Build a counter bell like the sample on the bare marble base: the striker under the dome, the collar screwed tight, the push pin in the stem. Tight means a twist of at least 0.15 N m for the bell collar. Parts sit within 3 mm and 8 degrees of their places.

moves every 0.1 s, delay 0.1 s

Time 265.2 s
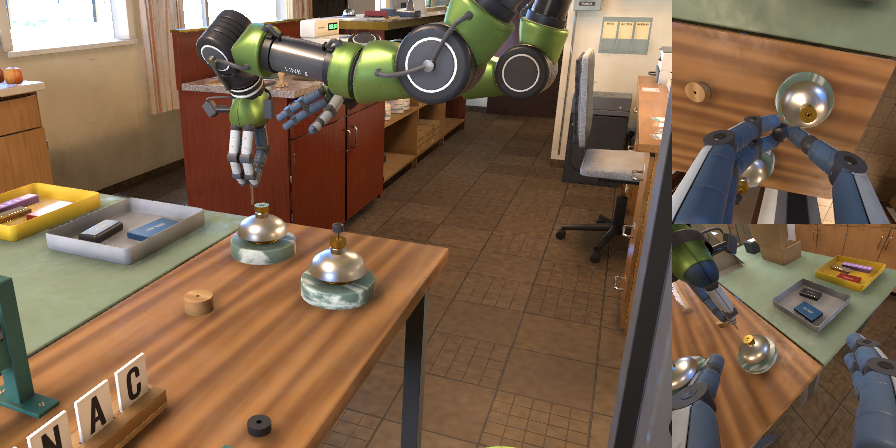C520 R483560567427554459455507589126t500425646i512574647m488574647e592534565 L466573525499600492533508594007t500512645i512487647m488489646e537520473

L508505518
hold
Lt500491497i500510496
L501500500
hold
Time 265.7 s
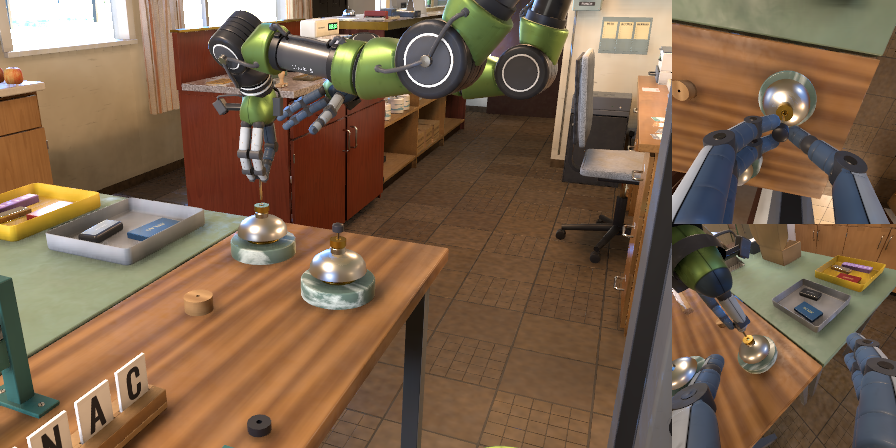C520 R483560567427554459455507589126t500425646i512574647m488574647e592534565 L468575530499600492533508594007t500512645i512487647m488489646e538519475

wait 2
L501501499
L501502498501500499500
L501503498
L500503498
L500503499500500500500
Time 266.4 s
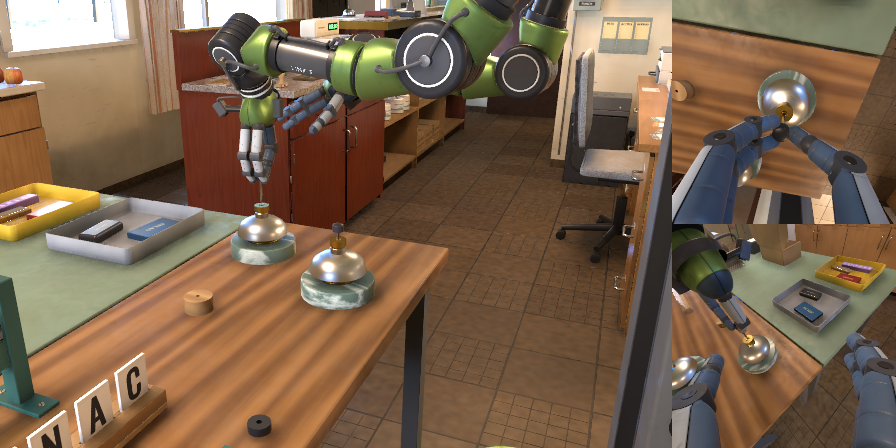C520 R483560567427554459455507589126t500425646i512574647m488574647e592534565 L468576530500600493533507594007t500512645i512487647m488489646e538519474

L501503499
L501503499
L501503499
L501504499
L501505499
